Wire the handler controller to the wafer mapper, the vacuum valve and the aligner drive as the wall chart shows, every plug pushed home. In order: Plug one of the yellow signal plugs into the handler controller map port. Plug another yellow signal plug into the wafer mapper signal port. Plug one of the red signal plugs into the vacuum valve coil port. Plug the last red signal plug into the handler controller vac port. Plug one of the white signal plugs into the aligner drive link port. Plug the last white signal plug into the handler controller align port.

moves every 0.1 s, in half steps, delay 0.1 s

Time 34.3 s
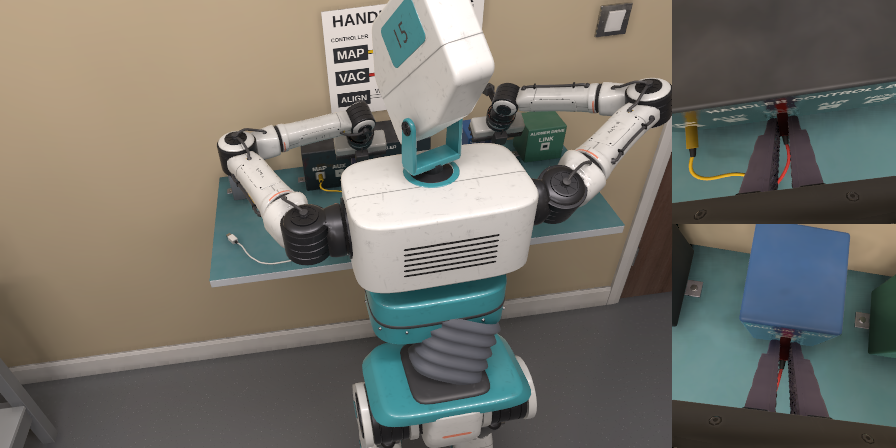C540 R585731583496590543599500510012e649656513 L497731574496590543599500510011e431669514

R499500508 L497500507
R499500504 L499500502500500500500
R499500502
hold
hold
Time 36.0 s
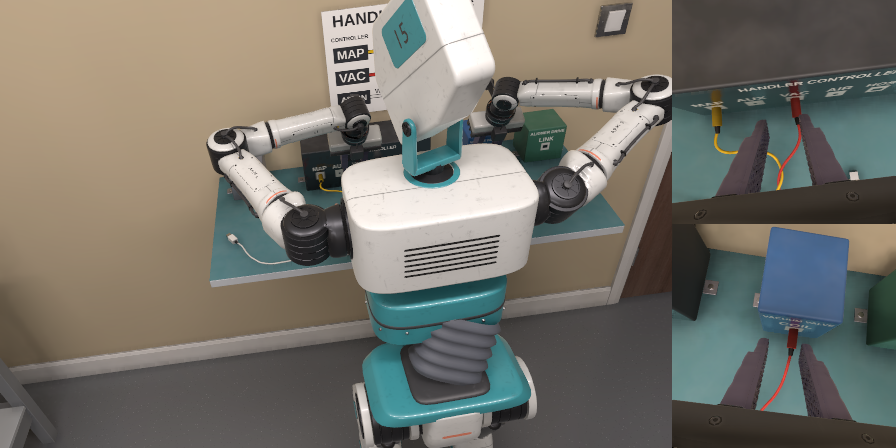C540 R582723577495590544599500510037e650652511 L491722566493590544599500515036e426664509

R426488459503502499500 L404494449504480501500
R421496460504502500500 L401500452502480501500
R420500462504500501500e438468541 L402500453502480501500
R422500462504500501500e430468540 L403500451503480503500
R420500462504500501500e424472538 L403500451503480503500
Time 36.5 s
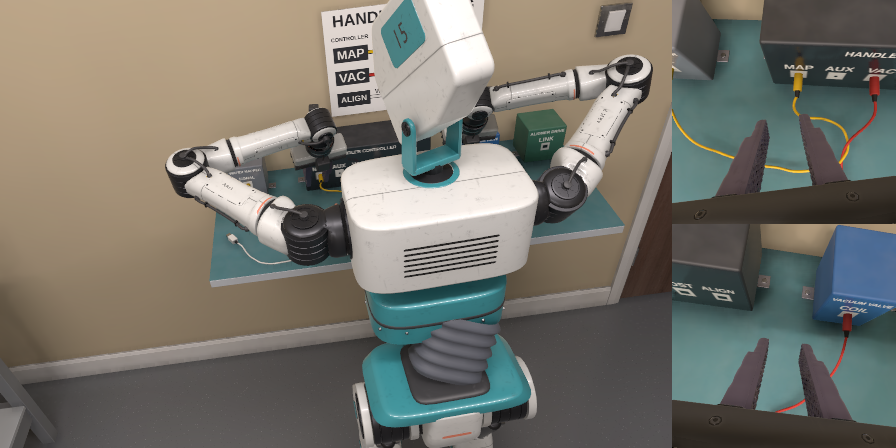C540 R561719566496588548600500509037e637644521 L466719552485588545595499532036e408665490

R420500462504500501500e418476536 L403500451501480503500
R420500462e413478532 L403500451501480503500
R420500462504500501500e409480526 L403500451503480503500
R422504462504500501500e404488522 L403502451503480503500
R424510463504500501500e406492518 L405506451503480503500
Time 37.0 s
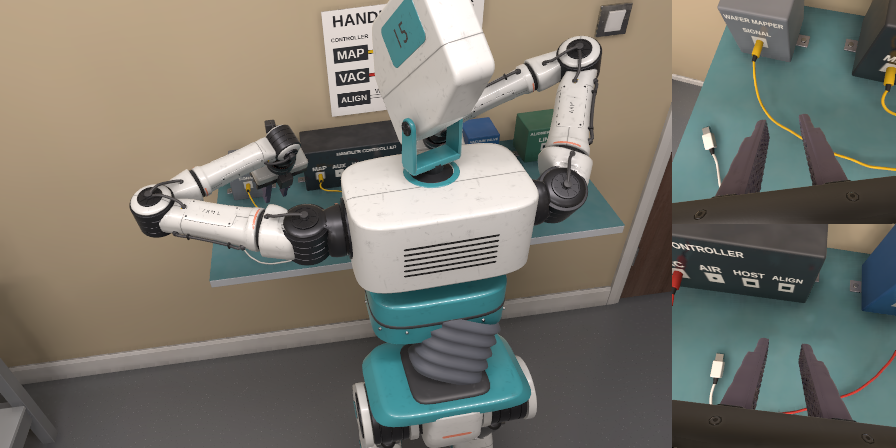C540 R539719555496586551600500508037e613637530 L439719538475586544587500550036e396668463

R432518466e410498513 L411512454503482503500
R440522471502500501500 L419520459503482503500
R453522478502500501500 L435526467501486503500
R465520485502500501500 L453526476499490502500
R478514490 L471518485
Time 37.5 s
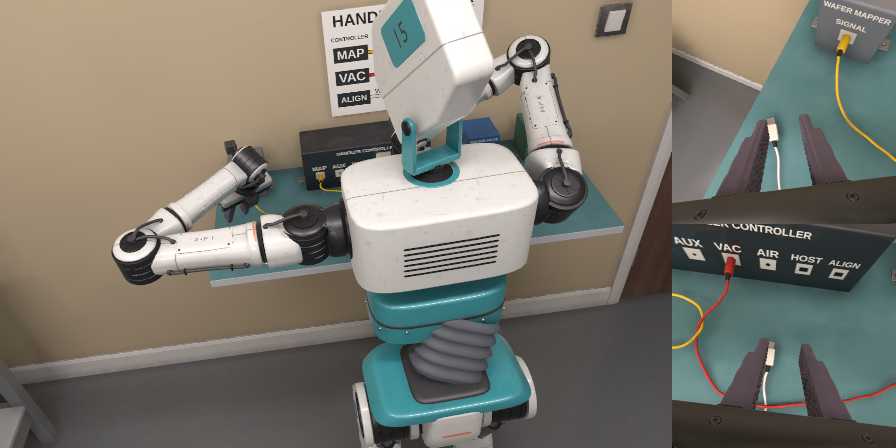C540 R522724546496584554600500508037e589637533 L415723527466584542578500563036e395673438

R491506495 L488506493502498501500
hold
hold
hold
R499526504496498500497 L501528503495498496497
